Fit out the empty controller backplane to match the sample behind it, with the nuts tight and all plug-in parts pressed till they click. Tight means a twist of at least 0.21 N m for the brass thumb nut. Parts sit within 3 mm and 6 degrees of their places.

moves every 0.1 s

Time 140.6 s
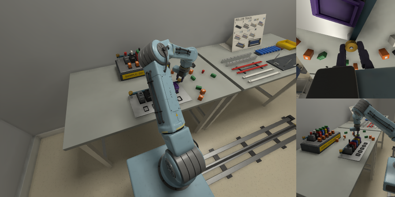C550 R558640408500600499427500568026e504560354 E480550

R497500499500512501500
hold
hold
R499500500500501500511
hold
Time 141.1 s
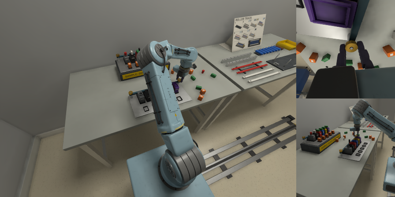C550 R558640407499600499434500575027e503561355 E480550

hold
hold
hold
hold
R500500499
R501499497
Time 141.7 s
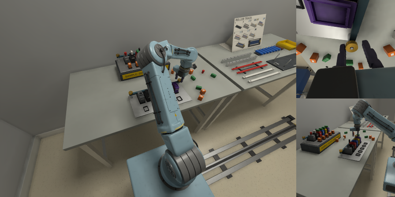C550 R558640407499600499435500576038e503561354 E480550

R502494497
R503488500500499500500
R507483505500493500500
R513481510500485500500
R524491518500473500500
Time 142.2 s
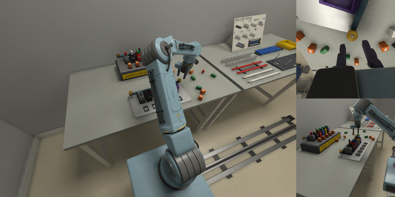C550 R562633409499600499426500568038e507557353 E480550

R532503525500464500493
R537509528500459500500
R537509529500457500500
R537509528501458500500
R535510527501460500500
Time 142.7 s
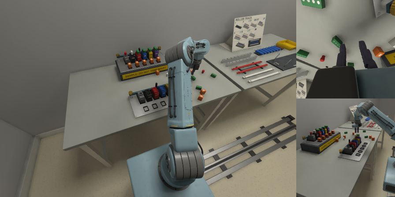C550 R582637425499600499400499491031e532564361 E480550

R530511523501466500500
R522514518500475500500
R513515511500485500500
R505513504501494500500
R500507501
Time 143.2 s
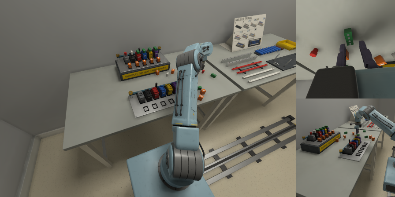C550 R591644431499600500408499460031e546574366 E480550

hold
R500500500500500500500
hold
R500500500
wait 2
R501506499
R502512497500499499500
